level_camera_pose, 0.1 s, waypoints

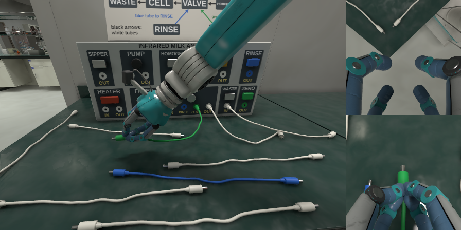R -109 194 297, -72 69 -1, 48 51 71, 1, tips 0 -5 123, 6 0 124, 0 10 123, -10 0 123. L -318 -71 137, 0 100 0, 100 0 8, 40, tips 0 27 123, 27 0 123, 0 -27 123, -27 0 123. Base. Head -5 26. Camera 268, 0 44 90, 100 0 0
R473548324428569499548551571001t500500500i500500500m500500500r500500500 L421482284500600500600500508040t500500500i500500500m500500500r500500500 B500500500 E500500

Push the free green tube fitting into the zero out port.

R475547325428569499548551571000t500513492i478500484m500480486r521500486 L420482284500600500600500508041 E499500
